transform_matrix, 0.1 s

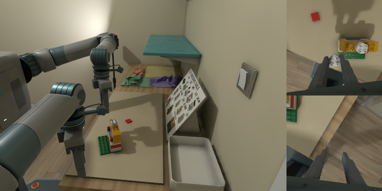R 463 -221 917, 0 0 -100, 32 -95 0, 44. L 479 110 942, 0 1 -100, 45 -89 -1, 30. Base. Camera 658 -642 1384, 1 90 -44, 100 0 2
right matrix: 0.949 0.316 -0.004 0.463 0.316 -0.949 0.000 -0.221 -0.004 -0.001 -1.000 0.917; gripper: 0.044
left matrix: 0.892 0.452 0.000 0.479 0.452 -0.892 0.010 0.110 0.004 -0.009 -1.000 0.942; gripper: 0.030
base: 0.000 0.000 0.000

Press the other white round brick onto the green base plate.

right matrix: 0.949 0.316 -0.004 0.463 0.316 -0.949 0.000 -0.221 -0.003 -0.002 -1.000 0.917
left matrix: 0.935 0.356 0.001 0.473 0.356 -0.935 0.002 0.048 0.002 -0.001 -1.000 0.909; gripper: 0.020
